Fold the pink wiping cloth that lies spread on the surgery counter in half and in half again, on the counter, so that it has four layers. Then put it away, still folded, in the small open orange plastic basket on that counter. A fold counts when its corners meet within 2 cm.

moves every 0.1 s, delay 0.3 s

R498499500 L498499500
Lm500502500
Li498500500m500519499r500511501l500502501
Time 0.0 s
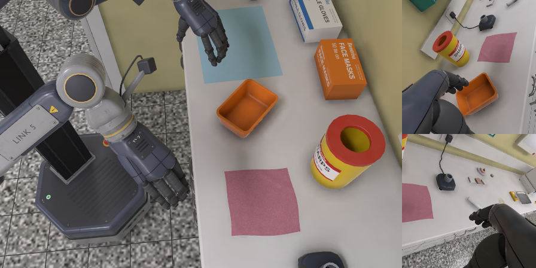C561 R484652314500600500577500436096t515488623i521606624m504606625r487607622l472604602e402630291 L502663402500600500423500564096t515512623i521394624m504394625r487393622l472396602e472655483

Li496500500m500544485r500542494l502524507
Li495500500m501555462r502564467l506554496
Lm502541456r503551448l507561468
Li498500500m502518469l504538454
Lm501504487l502511463
Lm500501493l500500483
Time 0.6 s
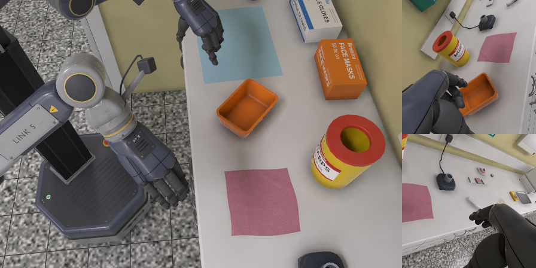C561 R484652314500600500577500436096t515488623i521606624m504606625r487607622l472604602e402630291 L501663402500600500423500564076t515512623i517395624m505447600r488450603l476437606e472655483

Lr500500495l501500494
Rm500498500 Ll500500498
Ri498500500m500481499r500489501l500498501 Lr500500498
Ri496500500m500456485r500458494l502476507 Lr500500499
Ri495500500m502445462r502437467l506446496
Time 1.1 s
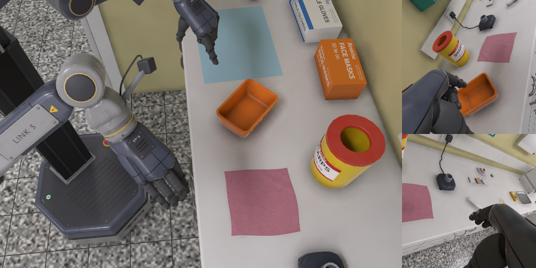C561 R484652314500600500577500436096t515488623i521606624m504606625r487607622l472604602e402630291 L501663402500600500423500564072t515512623i515394624m506456575r490460568l479461560e472655483

Rm502458456r503449447l507439468
Ri498500500m502482469r502476456l505461455
Rr501496479l501489465
Rm500499494l500501483
Rt500501500i500499500m500500495r500501495 Lt500499500i500501500
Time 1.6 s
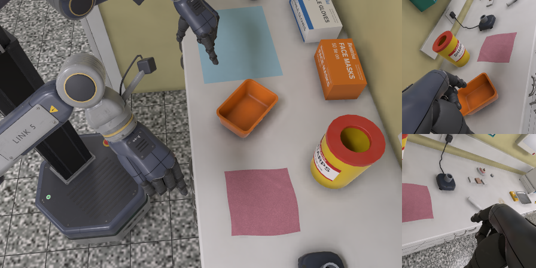C561 R484652314500600500577500436072t515488623i516604624m506545585r490540580l478542587e402630291 L501663402500600500423500564072t515512623i515394624m506457575r490460567l479461560e472655483

R499502500501501499500t500509501i500491501r500501496l501500497 L504500493501501499500t500491502i500509502
R500505500502504498500t500513501i500488501 L511501483501504499500t500488501i500512501
R502510499503507497500t500515501i500485501 L518503472502507498500t500485501i500515501
R504514500504508496500t500513500i500486500 L525506464503508497500t500489500i500512500
R505517500504509495500t500513500i500487500 L528508459503509496500t500489500i500512500e525493470
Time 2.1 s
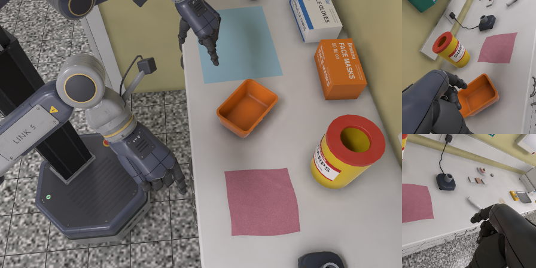C561 R484652314501600501576500435063t515493624i516599625m506544574r490540567l479539560e402630291 L503663400500600501424500565064t515507624i516400625m506457575r490460566l479461560e473655482

R506518501504510495500t500513500i500489500 L528510459503510496500t500488500i500512500e522494470
R508519502504511495500t500512500i500491500m500500499r500500499l500500499 L527512460502511496500t500498500i500501500e519498469
R510520502504511495500t500502500i500497500m501500500 L526514461502511496500t500490499i500509499m501500498r500499498l500500499e517502467
R512522502504510494500t500502500i500499500 L526516461502510495500t500498500i500503500m501500500r500500499l501500500e515502467
R514524502504510494500t501509498i501488498m500500499r500500499l500500499 L527518461502510495500t500497500e513502467
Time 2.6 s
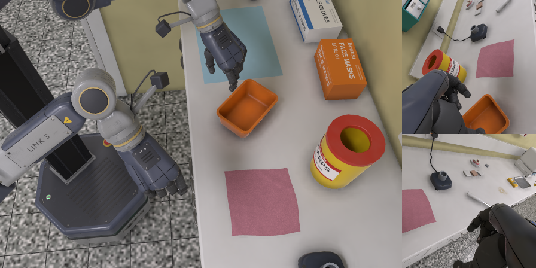C561 R488661314509599507563500423032t515514624i516579625m506544574r490540566l479539560e403636291 L518668380505600506437499577034t515488625i516421625m506457575r490460566l479461560e486652468

R515525503504511494500t500501500i499500500m499500500r500500501l500500501 L526519462502511495500t500496500i500504500e511504466
R516526503503511494500r500500501l500500501 L525521463502511495500t501483497i501517497m500500497r500499498l500500498e509505466
R517527503503511493500m500500501 L525523464501511495500t500498500i500499500m499500500r500500501l499500500e507506466
R518528504503511493500 L525524464501511495500l500500501e505507465
R519528505503511493500 L525524464501512494500t499508501i499490501e503507464
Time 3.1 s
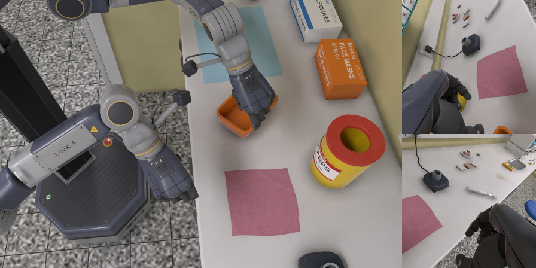C561 R497674316521597512546501411022t516521624i516572625m506544574r490540566l479539559e407644294 L534677359514599509453499588026t515483624i516426625m507457575r490460566l479461559e494652450

R520529504502512492500 L524525465501512494500e501507463
R521531504502512492500 L523527466501511495500e499507461
R522532505502511492500 L523528466500511495500e497507457
R522531505501511493500 L522528469500511494500e494506458
R523529505500510493500 L518528473500511494500
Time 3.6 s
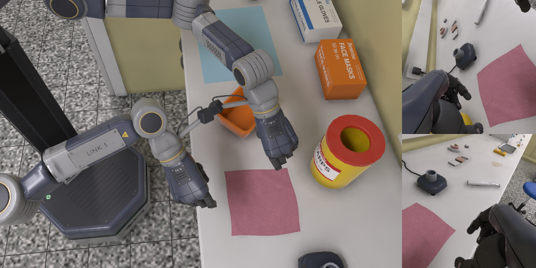C561 R509690318537593510526501403028t515517624i515576625m506544574r490540566l479539560e413652302 L548691339524597508473499596027t515482624i515424625m506457574r490460567l479461560e496655431

R520525505500508494500 L513525480500509495500
R515519504501506496500 L509520486499506497500
R509510502500504497500 L505512492499503498500
hold
hold
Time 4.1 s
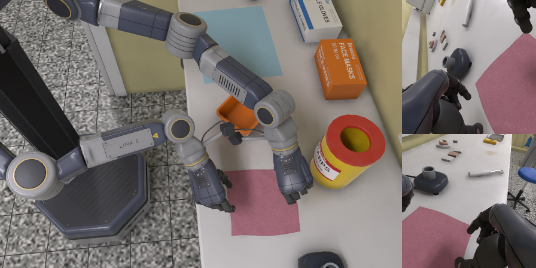C561 R522707321548588505509501400028t515517624i515576625m506544574r490540566l479539560e420659316 L559706324533594504492499600027t515482624i515424625m506457574r490460567l479461560e493658409

hold
hold
hold
R498499500 L496498501
hold
R497499500
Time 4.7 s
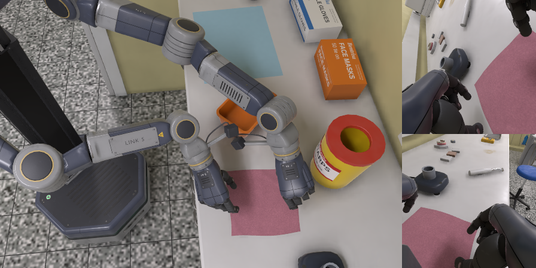C561 R524708321550587503506500400028t515517624i515576625m506544574r490540566l479539560e422660320 L561708323534594503493500600027t515482624i515424625m506457574r490460567l479461560e492658405

hold
R498499500
L497499500
R499505500501500500500 L498505500
R499512500 L499512501500501500500
R499519500 L498518500
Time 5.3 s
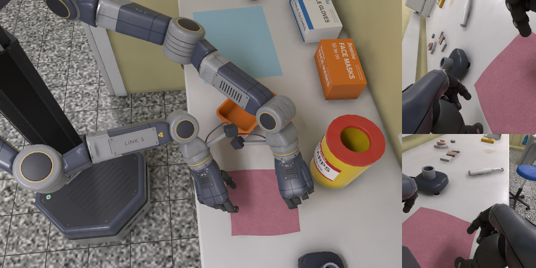C561 R524708321550587503506500400028t515517624i515576625m506544574r490540566l479539560e422660320 L560708323534594503493500600027t515482624i515424625m506457574r490460567l479461560e492658406

R499522500 L498521500
R499517499 L498518500
R498511499 L498511501
R498504500 L497504501
hold
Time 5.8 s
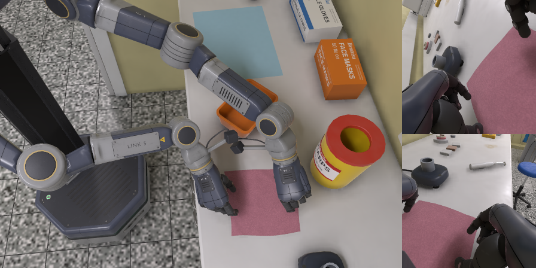C561 R524716321550587504506501400028t515517624i515576625m506544574r490540566l479539560e422664322 L560716323534594502494500600027t515482624i515424625m506457574r490460567l479461560e490661403

R498499500
hold
hold
R498501500 L498501500
R498503500 L498503500
hold
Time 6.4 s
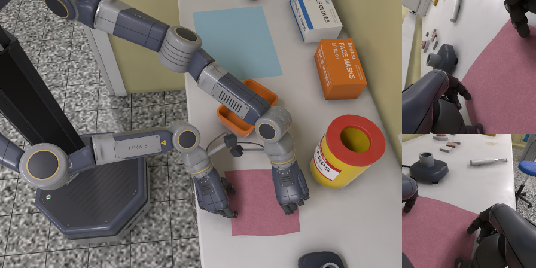C561 R524719321550587504506501400028t515517624i515576625m506544574r490540566l479539560e422665323 L560719323534594502494500600027t515482624i515424625m506457574r490460567l479461560e490663402

R498502500
L497501501501500500500
Li500499501
hold
Rt499504500i500497500 Lt500496500i500502500
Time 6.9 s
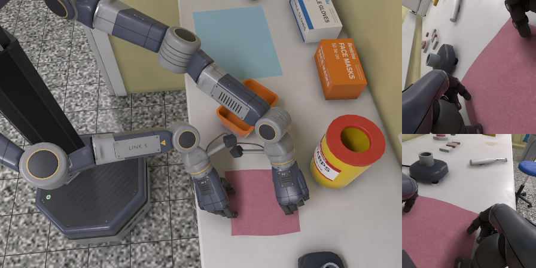C561 R524719321550586504506501400028t515518624i515576625m506544574r490540566l479539560e422665324 L561719323534594502494500600027t514483624i515424625m506457574r490460567l479461560e489662401

Rt499506500i500495500 L498502501t500495500i500505500
Li500506500
Rt499505500i500495500 Lt500496500
Rt499504500i500495500 Lt500496500i500506500
Rt499504500i500495500 Li501507499
Rt499505500i500495500 Lt500497500i501507499
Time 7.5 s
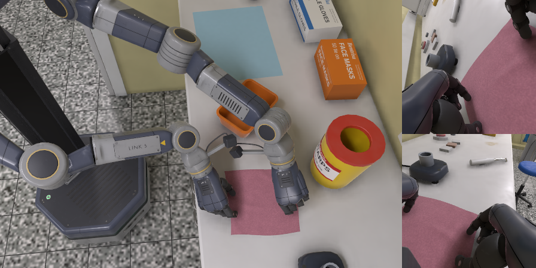C561 R524719321550586504506501400022t516521625i515574625m506544574r490540566l479539560e422665324 L560719322534594502494500600022t515479624i514426626m506457574r490460567l479461560e489662401

Rt499505500i500495500 Lt500496500i501507499
Rt499506500i500495500 Li500505500
Rt499506500i500494500 Lt500496500
Rt499506500i500494500 Lt500496500i500504500
R499502500t499506499i500493499 Lt501496500i501505500
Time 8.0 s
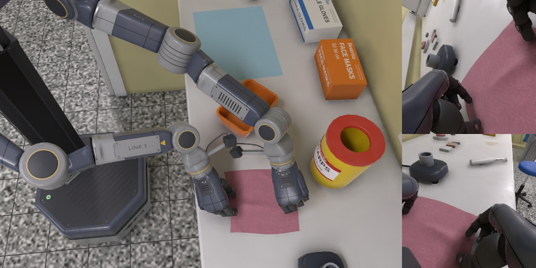C561 R524719321550586504506501400015t516526625i516568626m506544574r490540566l479539560e422665324 L560719322534594502494500600015t515474624i515432625m506457574r490460567l479461560e489662401

Rt498507499i500493499 Lt501496500i501506500
Ri500494500 Lt500496500i501506500
Lt500496500i501507499
Rt499505500i501495500 Lt500496500i501508499
Ri501494500 Lt500496500
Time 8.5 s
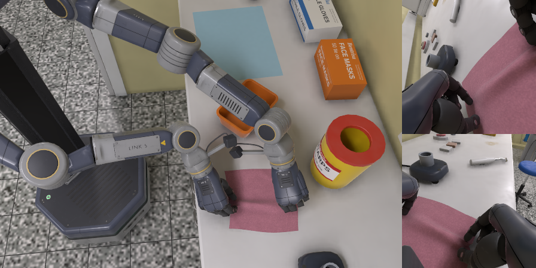C561 R524720321550586504506501400003t517533625i516560625m506544574r490540566l479539560e422665324 L560719322534594502494500600007t515468624i515435626m506457574r490460567l479461560e489662401

Rt499505500i501494500 Lt500496500i501506500
Rt499506500i501494499 Lt500496500i501506500
Rt499507499i501494498 Lt500496500i501506500
Lt500496500i501508499
Ri500498499 Lt499495500i501508498
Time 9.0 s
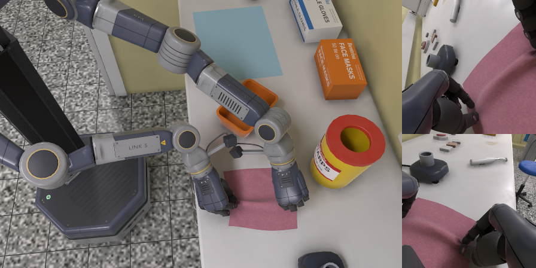C561 R524719321550586504506501400000t516539625i517553626m506544574r490540566l479539560e422665324 L560719322534594502494500600000t515462624i516442626m506457574r490460567l479461560e489662401

Rt499508497i501493498m500500499r500500499l500500499 Lt499495500i501508498
Rt500512495i502489496m500500497r500500497l501500497 Lt500495500
Rt500514495i502486495 Lt501496499i501504499
Rm500500497r500500497 Lt501493497i501509497m501500499r500500498l500500499
Rm500500497r500500497l501500497 Lt502487495i503515494m501500497r500500497l500500497
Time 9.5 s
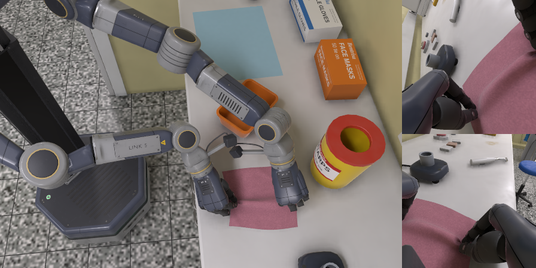C561 R524719321550586504507501400000t517541625i517552626m506544574r490540566l478539560e422665324 L560719322534594502494500600000t514458625i516448626m506457574r490460567l479461560e489662401

Rm500500497r500500497 Lt502485495i503517494l501500497
Rm500500497r500500497 Lm500500497r500500497
Rm500500497r500500497l500500498 Lm500500497r500500497l501499497
Rm500500497l500500498 Lm500500497
Rm500500497r500501497 Lm500500497r500500497l500500498
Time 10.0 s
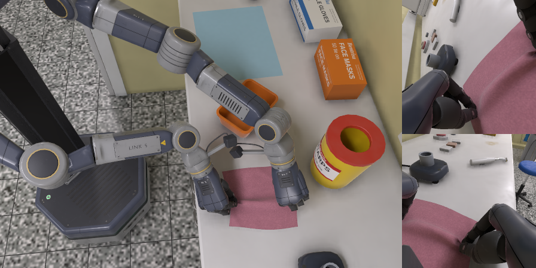C561 R524720321550586504506501400000t517541625i517550625m506544569r490540561l479539555e422665324 L561719322534594502494500600000t515457625i517448626m507456572r491460564l479461558e489662401

Rm500500497l500501498 Lm500500497r500500497l500500498
Rl500501499 Li502515494
Rt499507497i501495498m500500501r500500501l500500501 Lt501493497i501507497m499500500r499500500l500499500
Rt498491500i499511501m500500506r500498503l501498503 Lt501510500i500490501m500500504r499500504l500500502
Rt498478500i498522501r499500505l500499505 Lt501521500i499483500m500500506l500501505
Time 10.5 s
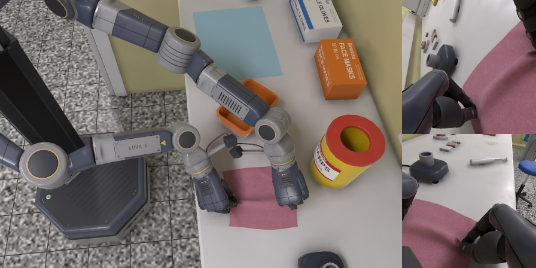C561 R524720321550586504506501400000t517541625i517550625m506544565r491540558l479540552e422665324 L560719322534594502494500600000t515457625i517448626m507456568r491460560l479460554e489662401

Rt498478500i498525500m500500506r500500505 Li498475500m500500506r500501503
Rt499478499i499526498m500500506 Lt500520499i498474499m500501503r500500502l500500504
Rt499486498i499520496m500500502r500500502l500500502 Lt500514498i499480498m500500502r500500502l500500502
Rt499490498i499513497m500500502r500500502 Lt501511498i500487498
Rm500500501l500500502 Lt501508499r500499502
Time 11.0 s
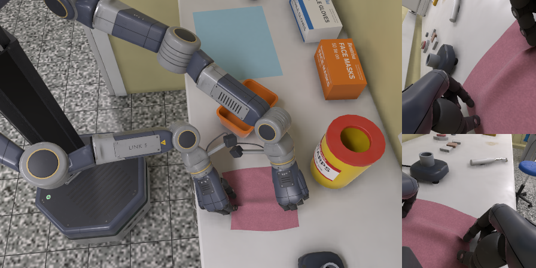C561 R524719321550586504506501400014t515525625i516564626m506544570r490540562l479539556e422665324 L560719323534594502494499600012t515473625i516435625m506457572r490461563l479461557e489662401

Ri500498502r500500502 Lt501501500i500496500
Rt498499501i500493503 Lt501491501i501507502m500500499r500499500
Rt498497501i500497502 Lt501485500i501513501m500500497r500500497l501500498
Rt500505501i500494501m500500499r500501500 Lt501484499i501516500
Rt501511500i501491499m500500497r500500497l501501498 Lm500500497r500500497l501499497
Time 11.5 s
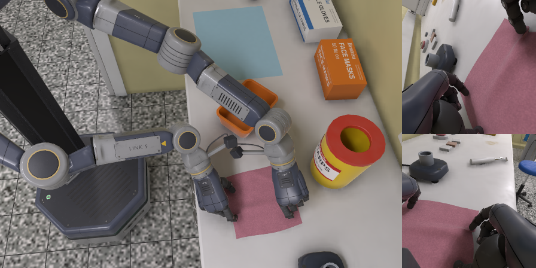C561 R524720321550587504506501400038t516511623i515584623m506544574r490540565l478539559e422665324 L560720323534594503494499600036t515487623i515414623m506457574r490460566l478461559e489662401

Rt501514499i501489499 Lt501494499i501507500m500500497r500500497
Rt501512499i501489499m500500497r500500497l501501497 Lt500498500i500503500m500500497l501500498
Rt500510499i500492499m500500497r500500497 Lt500500501i500501501m500500497r500500497l500500498
Rt499502500i499499500m500500497r500500497l500500498 Lt499501501m500500497r500499498l500500498
Rt499496501i499504501m500500497l500500498 Ll500499499
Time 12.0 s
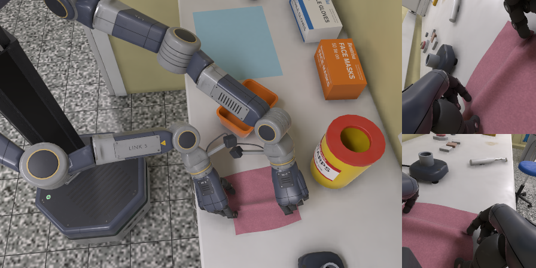C561 R524720321550587504506501400025t516518624i516574625m506544572r490540564l479540558e422665324 L560720322534594502494500600012t516470622i515428624m506456570r490460562l479460556e489662401

Rt499496501i499504501m500500499r499501500l500500499 Lm500500501r500499501
Rm500500502r499501502l500499502 Lm500500503r500500502l500500502
Rm500500504r500501503l500499503 Lt500501501m500500504r500500503
Rm500500504r500500503 Li500499500l500501502
Rl500500502 Lm500500502r500500502l500501502
